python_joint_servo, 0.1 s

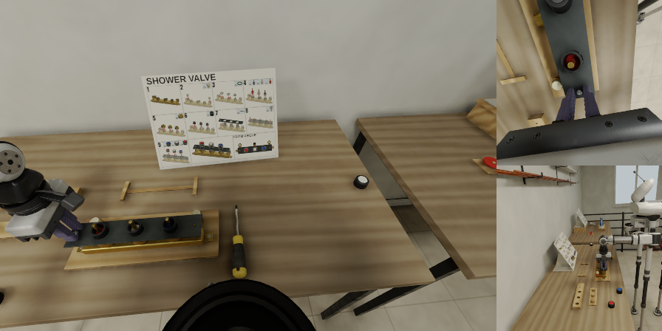R joints -110 101 86 112 79 90 86, 512 365 100, 0 0 -100, -100 -3 0, 17. Torso joints 587. Base. Head -6 47. Camera 249 -8 558, 68 -7 -73, -10 -100 0
arm.servo_j([-1.924, 1.763, 1.498, 1.955, 1.370, 1.568, 1.503])
arm.gripper.move(0.017)
torso.move(0.587)
base.move(0.000, 0.000, 0.000)
head.move(-0.099, 0.819)

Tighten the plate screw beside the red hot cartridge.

arm.servo_j([-1.924, 1.764, 1.497, 1.955, 1.369, 1.569, 1.503])
arm.gripper.move(0.000)
